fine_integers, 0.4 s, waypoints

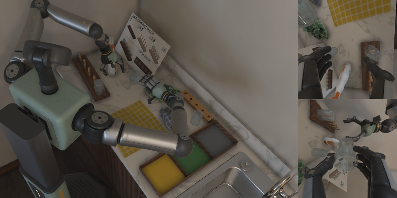R 555 -142 1141, 15 99 -5, -18 8 98, 51, tips 0 -38 145, 23 23 147, 0 30 146, -23 21 146. L 527 56 1123, 18 -17 -97, -78 58 -25, 83, tips 0 51 145, 23 -49 147, 0 -49 147, -23 -49 147. Base. Camera -400 -730 2320, 56 32 -76, 57 -82 8
55491,-14224,114077,-457,21214,19795,5065,0,-3827,14481,2303,2295,14668,0,3008,14649,-2303,2109,14634,52662,5611,112318,-13528,27182,-3603,8266,0,5087,14486,2303,-4868,14688,0,-4948,14683,-2303,-4891,14688,0,0,0

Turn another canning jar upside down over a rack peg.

55337,-15424,114316,74,20196,20866,3576,0,-2487,14292,2303,1524,14467,0,2337,14529,-2303,1441,14437,53318,1706,112849,-12644,27514,-7908,8203,0,5049,14487,2303,-4898,14688,0,-4918,14684,-2303,-4921,14688,-1,3,1
